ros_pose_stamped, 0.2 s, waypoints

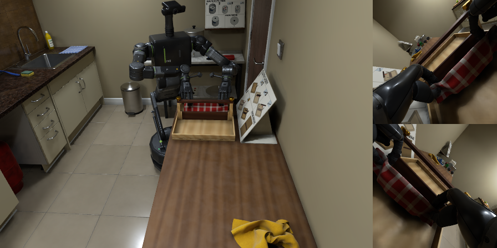R 524 -34 74, 25 -9 -96, 95 -17 27, 2, tips 16 42 122, 23 59 125, 7 58 125, -10 43 56, -22 42 51. L 609 152 75, 25 -12 -96, -77 58 -27, 1, tips 18 -40 123, 24 -56 125, 7 -56 124, -10 -43 56, -22 -42 51. Base. Camera 1888 -481 833, -81 25 -54, 32 95 -4
right_pose: {position: {x: 0.5236, y: -0.0338, z: 0.0742}, orientation: {x: 0.763, y: 0.632, z: 0.068, w: 0.118}}
right_gripper: {position: 0.0016}
right_thumb: {thumb_x: 0.0157, thumb_y: 0.0417, thumb_z: 0.1224}
right_index: {index_x: 0.0233, index_y: 0.0587, index_z: 0.1248}
right_middle: {middle_x: 0.0065, middle_y: 0.0579, middle_z: 0.1249}
right_ring: {ring_x: -0.0100, ring_y: 0.0433, ring_z: 0.0558}
right_little: {little_x: -0.0219, little_y: 0.0419, little_z: 0.0508}
left_pose: {position: {x: 0.6088, y: 0.1516, z: 0.0751}, orientation: {x: -0.445, y: 0.884, z: -0.110, w: 0.086}}
left_gripper: {position: 0.0013}
left_thumb: {thumb_x: 0.0176, thumb_y: -0.0398, thumb_z: 0.1234}
left_index: {index_x: 0.0239, index_y: -0.0561, index_z: 0.1254}
left_middle: {middle_x: 0.0067, middle_y: -0.0561, middle_z: 0.1242}
left_ring: {ring_x: -0.0104, ring_y: -0.0426, ring_z: 0.0559}
left_little: {little_x: -0.0217, little_y: -0.0417, little_z: 0.0509}
base: {forward: 0.0000, left: 0.0000, turn_left: 0.000}

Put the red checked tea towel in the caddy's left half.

right_pose: {position: {x: 0.5188, y: -0.0315, z: 0.0718}, orientation: {x: 0.765, y: 0.633, z: 0.059, w: 0.098}}
right_gripper: {position: 0.0005}
right_thumb: {thumb_x: 0.0170, thumb_y: 0.0545, thumb_z: 0.1171}
right_index: {index_x: 0.0219, index_y: 0.0503, index_z: 0.1217}
right_middle: {middle_x: 0.0060, middle_y: 0.0500, middle_z: 0.1205}
right_ring: {ring_x: -0.0101, ring_y: 0.0436, ring_z: 0.0557}
right_little: {little_x: -0.0214, little_y: 0.0418, little_z: 0.0512}
left_pose: {position: {x: 0.6040, y: 0.1529, z: 0.0725}, orientation: {x: -0.447, y: 0.887, z: -0.091, w: 0.069}}
left_gripper: {position: 0.0000}
left_thumb: {thumb_x: 0.0175, thumb_y: -0.0568, thumb_z: 0.1164}
left_index: {index_x: 0.0220, index_y: -0.0465, index_z: 0.1212}
left_middle: {middle_x: 0.0060, middle_y: -0.0489, middle_z: 0.1207}
left_ring: {ring_x: -0.0106, ring_y: -0.0428, ring_z: 0.0555}
left_little: {little_x: -0.0213, little_y: -0.0417, little_z: 0.0509}
base: {forward: 0.0001, left: 0.0000, turn_left: 0.000}
